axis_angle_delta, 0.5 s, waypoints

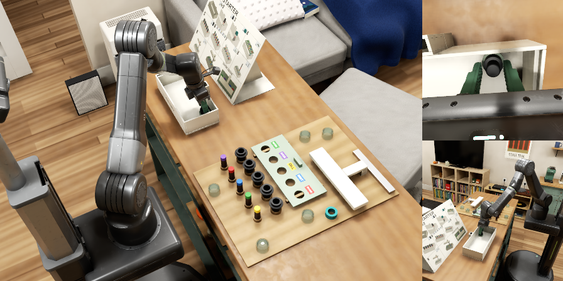R 481 399 52, 14 -1 -99, -2 -100 0, 33. Base. Camera 7 -916 1432, 23 62 -75, 90 -43 -8

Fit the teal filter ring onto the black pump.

position: 0.4 -2.0 5.0; rotation: 0.00 0.99 0.10 0.1
base: 0.0 0.0 0.0
